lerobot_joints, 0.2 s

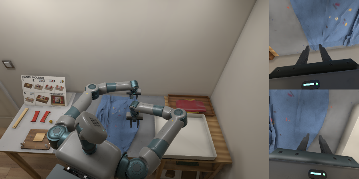R joints 91 20 -106 107 -94 74 -114, 536 -34 94, 0 0 -100, 37 -93 0, 44. L joints 84 12 -93 63 -113 78 -104, 813 93 119, 31 13 -94, -37 93 1, 44. Torso joints 737. Base. Camera -233 -348 1349, 66 27 -70, 40 -92 2
{"right_j1.pos": 90.8, "right_j2.pos": 19.9, "right_j3.pos": -106.4, "right_j4.pos": 106.8, "right_j5.pos": -94.2, "right_j6.pos": 74.3, "right_j7.pos": -114.2, "right_grip.pos": 34, "left_j1.pos": 84.0, "left_j2.pos": 12.4, "left_j3.pos": -93.2, "left_j4.pos": 63.3, "left_j5.pos": -112.8, "left_j6.pos": 78.3, "left_j7.pos": -104.1, "left_grip.pos": 34, "t1.pos": 737.3, "forward.pos": 0.0, "left.pos": 0.0, "turn_left.pos": 0.0}

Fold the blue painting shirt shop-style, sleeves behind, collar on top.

{"right_j1.pos": 88.9, "right_j2.pos": 20.2, "right_j3.pos": -107.3, "right_j4.pos": 106.5, "right_j5.pos": -96.0, "right_j6.pos": 72.9, "right_j7.pos": -113.5, "right_grip.pos": 34, "left_j1.pos": 82.1, "left_j2.pos": 9.9, "left_j3.pos": -93.9, "left_j4.pos": 56.3, "left_j5.pos": -113.5, "left_j6.pos": 75.3, "left_j7.pos": -107.9, "left_grip.pos": 34, "t1.pos": 737.3, "forward.pos": 0.0, "left.pos": 0.0, "turn_left.pos": 0.0}
